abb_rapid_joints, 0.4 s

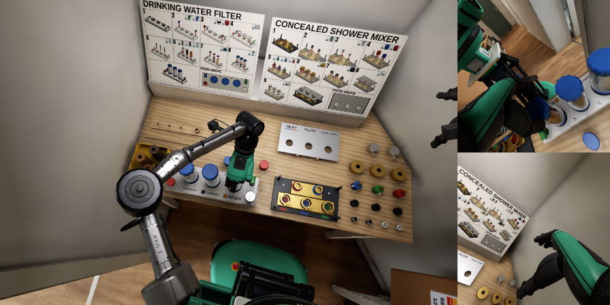R joints -31 138 48 94 94 -53 49, 585 -208 465, 21 0 -98, 98 0 21, 96, tips 15 -12 123, 21 106 124, 4 106 125, -13 107 122, -28 104 102. L joints 101 45 -111 88 120 -103 -140, 404 233 178, 1 -1 -100, 100 -1 1, 47, tips 15 -14 124, 24 -76 125, 7 -77 125, -10 -43 56, -22 -42 51. Torso joints 329. Base. Camera 205 191 1023, 30 9 -95, 25 -97 -1
T_ROB_R: MoveAbsJ [-30.5,137.8,48.3,94.3,93.9,-53.5,48.5], vmax, fine, tool0;
T_ROB_R: g_MoveTo 96.0;
T_ROB_R: Set_thumb [15.0,-12.0,123.1];
T_ROB_R: Set_index [21.1,105.7,124.2];
T_ROB_R: Set_middle [4.0,106.2,125.3];
T_ROB_R: Set_ring [-12.5,106.7,121.6];
T_ROB_R: Set_little [-28.2,104.4,102.2];
T_ROB_L: MoveAbsJ [101.1,44.9,-110.8,88.4,120.4,-103.1,-139.5], vmax, fine, tool0;
T_ROB_L: g_MoveTo 47.5;
T_ROB_L: Set_thumb [15.2,-14.2,124.3];
T_ROB_L: Set_index [23.9,-76.2,125.5];
T_ROB_L: Set_middle [6.7,-77.3,125.1];
T_ROB_L: Set_ring [-9.7,-42.6,55.8];
T_ROB_L: Set_little [-22.2,-42.1,50.8];
Set_torso [329.0];
Set_base [0.0,0.0,0.0];

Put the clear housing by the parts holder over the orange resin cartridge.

T_ROB_R: MoveAbsJ [-30.5,137.8,48.3,94.2,94.0,-53.5,48.4], vmax, fine, tool0;
T_ROB_L: MoveAbsJ [101.6,42.4,-111.4,89.9,115.4,-106.5,-148.6], vmax, fine, tool0;
T_ROB_L: g_MoveTo 32.8;
T_ROB_L: Set_thumb [16.6,-52.9,113.4];
T_ROB_L: Set_index [21.9,-55.7,120.5];
T_ROB_L: Set_middle [6.2,-58.2,119.1];
T_ROB_L: Set_ring [-9.9,-42.5,55.9];
T_ROB_L: Set_little [-21.5,-41.3,51.4];
Set_base [0.0,-0.1,0.0];
